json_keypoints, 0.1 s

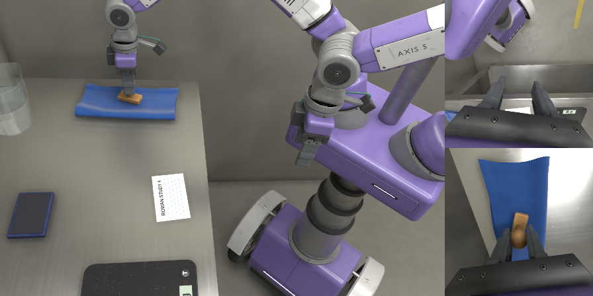R 323 -592 67, 0 1 -100, 68 74 0, 29. L 289 -90 180, 0 -1 -100, 84 55 0, 52. Camera 843 63 762, -56 -35 -75, -63 77 11
{"right": {"points": [322.9, -593.1, 186.8, 306.2, -610.7, 66.7, 339.6, -574.2, 66.9]}, "left": {"points": [289.1, -89.3, 300.4, 319.3, -70.2, 180.2, 258.6, -109.7, 180.6]}}

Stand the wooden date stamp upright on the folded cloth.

{"right": {"points": [323.4, -592.3, 181.3, 316.5, -599.2, 61.3, 330.3, -584.2, 61.4]}, "left": {"points": [289.1, -89.2, 300.4, 319.3, -70.1, 180.3, 258.6, -109.6, 180.6]}}
